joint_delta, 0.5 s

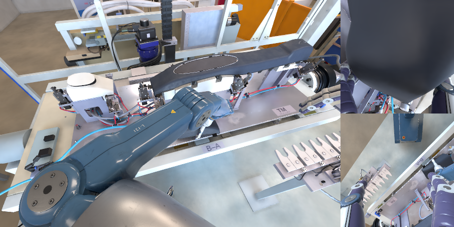R joints 161 0 86 0 -74 -90, 546 -225 455, 0 0 -100, 0 100 0, 126, tips 0 -75 146, 12 74 147, -12 74 147. L joints 94 -20 47 -31 -63 78, 629 158 43, -3 51 -86, -77 -55 -31, 126, tips 0 84 140, 12 -92 135, -12 -89 138. Torso joints 843. Camera 146 37 749, 54 31 -78, 49 -87 -1

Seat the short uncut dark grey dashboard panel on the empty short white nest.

R499500498500499500500 L498501497500498498500t500475508i500526512m500528510
